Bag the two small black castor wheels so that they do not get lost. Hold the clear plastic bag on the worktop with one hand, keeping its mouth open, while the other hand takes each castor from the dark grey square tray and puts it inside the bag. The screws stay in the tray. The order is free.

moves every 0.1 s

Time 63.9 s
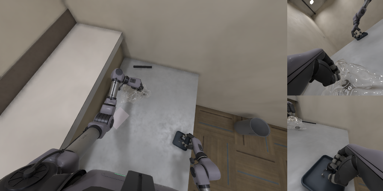C569 R574699239463591520536495593033t515523625i523570624m505571626r489540566l473538560e573623133 L492683332540591492411541519000t515465624i521451625m505454625r488457556l472460551e442643265

Rm500501500
hold
hold
hold
hold
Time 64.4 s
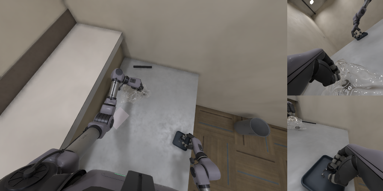C569 R574699239463591520536495593033t515523625i523571625m505571625r489540566l473538560e573623133 L492683332540591492411541519000t515465624i521451625m505454625r488457556l472460551e442643265

hold
hold
hold
hold
hold
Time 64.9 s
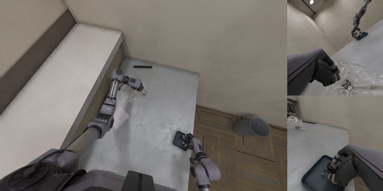C569 R574699239463591520536495593033t515523625i523571625m505571625r489540566l473538560e573623133 L492683332540591492411541519000t515465624i521451625m505454625r488457556l472460551e442643265

hold
hold
Rm500501500
hold
hold
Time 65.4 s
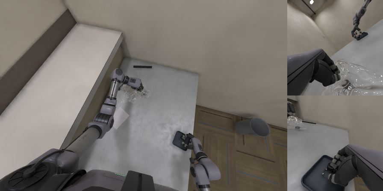C569 R574699239463591520536495593033t515523625i523571625m505571625r489540566l473538560e573623133 L492683332540591492411541519000t515465624i521451625m505454625r488457556l472460551e442643265

hold
hold
hold
hold
hold
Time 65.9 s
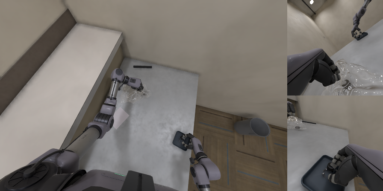C569 R574699239463591520536495593033t515523625i523571625m505571625r489540566l473538560e573623133 L492683332540591492411541519000t515465624i521451625m505454625r488457556l472460551e442643265

hold
hold
hold
hold
hold
